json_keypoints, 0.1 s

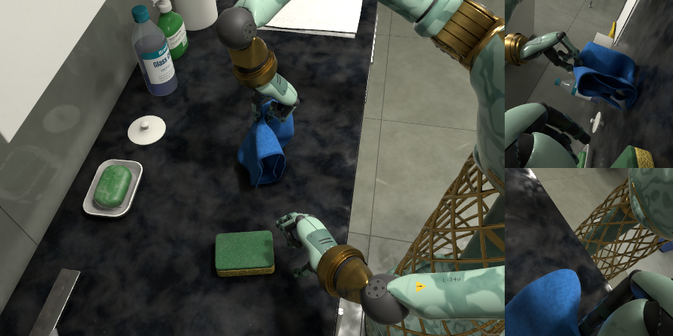R 375 -300 129, 28 -19 -94, -77 54 -34, 2, tips 14 23 105, 15 39 104, 5 38 53. L 468 -99 86, 31 -43 -85, 22 90 -37, 43, tips 13 -1 104, 13 -77 105, 6 -37 62. Camera 641 166 724, -26 -53 -81, -85 53 -7
{"right": {"points": [341.3, -277.0, 241.8, 383.3, -305.9, 132.6, 366.0, -293.7, 125.0], "thumb": [14.3, 23.4, 105.0], "index": [14.6, 39.1, 104.2], "middle": [5.3, 37.9, 52.6]}, "left": {"points": [430.6, -47.6, 188.1, 474.7, -70.8, 74.6, 460.7, -127.3, 98.1], "thumb": [13.1, -1.4, 104.4], "index": [12.6, -76.9, 105.3], "middle": [5.5, -36.6, 62.3]}}

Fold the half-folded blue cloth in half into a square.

{"right": {"points": [343.7, -278.3, 241.0, 385.1, -306.6, 131.6, 369.7, -295.8, 124.8], "thumb": [13.1, 34.0, 102.5], "index": [15.7, 29.9, 100.7], "middle": [5.3, 37.5, 52.8]}, "left": {"points": [430.6, -47.4, 188.2, 474.7, -70.8, 74.7, 460.7, -127.1, 98.1], "thumb": [13.3, -1.4, 104.4], "index": [13.2, -77.5, 105.0], "middle": [5.5, -36.6, 62.4]}}
